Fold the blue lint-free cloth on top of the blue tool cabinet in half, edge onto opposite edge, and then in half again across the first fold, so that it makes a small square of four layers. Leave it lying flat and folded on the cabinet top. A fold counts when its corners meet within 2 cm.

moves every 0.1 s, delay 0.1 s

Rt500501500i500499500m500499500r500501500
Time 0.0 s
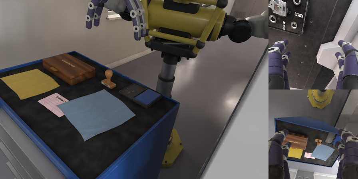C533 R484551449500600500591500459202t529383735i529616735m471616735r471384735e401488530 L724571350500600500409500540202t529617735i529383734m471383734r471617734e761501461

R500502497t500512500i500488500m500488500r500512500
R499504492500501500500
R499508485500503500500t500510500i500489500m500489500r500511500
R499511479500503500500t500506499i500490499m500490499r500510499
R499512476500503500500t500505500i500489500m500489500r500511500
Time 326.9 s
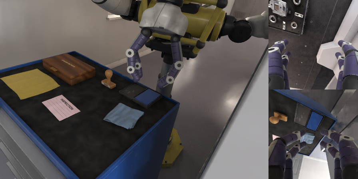C533 R520575390489596476597505474068t530453735i529546735m471546735r471454735e438504484 L724571350500600500409500540202t529617735i529383734m471383734r471617734e761501461

R477471519e482486519
R477471519e483485520
R477470519e484486520
R477470519e485488519
R476470519e486488519
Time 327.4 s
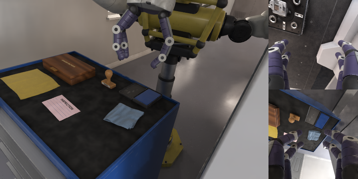C533 R508560399489596475597504475090t530443735i529558734m471558735r471443734e427498494 L724571350500600500409500540202t529617735i529383734m471383734r471617734e761501461

R481475516
R487483511
R493492504
R498498501
hold
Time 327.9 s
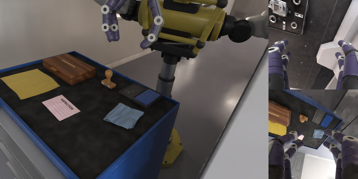C533 R499548405490596475597504475090t530442735i529558734m471558735r471443734e421494501 L724571350500600500409500540202t529617735i529383734m471383734r471617734e761501461

hold
hold
hold
hold
hold
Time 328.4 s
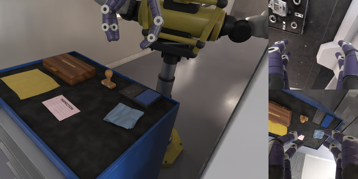C533 R499548405489596476597505474090t530442735i529558734m471558735r471443734e422493501 L724571350500600500409500540202t529617735i529383734m471383734r471617734e761501461

hold
hold
hold
hold
hold
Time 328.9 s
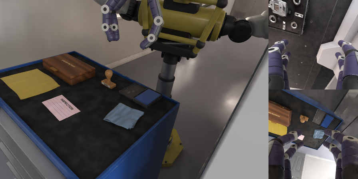C533 R499548405489596476597505474090t530442735i529558734m471558735r471443734e422493501 L724571350500600500409500540202t529617735i529383734m471383734r471617734e761501461

done
